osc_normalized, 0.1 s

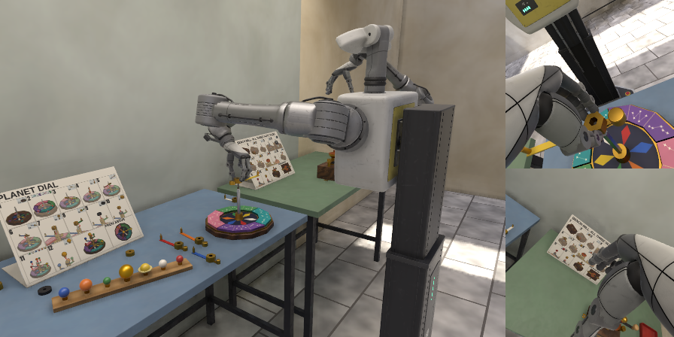R 408 -526 521, 0 0 -100, 100 0 0, 104, tips 9 -10 133, 25 112 135, 7 113 135, -11 113 131. L 561 67 205, -9 15 -98, 99 14 -7, 23, tips 15 -31 134, 26 -72 135, 7 -70 134, -11 -47 60. Base. Camera -341 1113 611, 60 -76 -26, -79 -62 -1

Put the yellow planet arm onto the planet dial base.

[0.000, 0.000, 0.000, 0.000, 0.000, 0.000, -1.00, 0.000, 0.000, 0.000, 0.000, 0.000, 0.000, 0.000, 0.000, 0.000, 0.000, 0.000, 0.000, 0.001, 0.000, -0.045, 0.000, 0.000, 0.000, 0.83, 0.000, 0.000, 0.000, 0.000, 0.000, 0.000, 0.000, 0.000, 0.000, 0.000, 0.000, 0.000, 0.000, 0.000, 0.000]
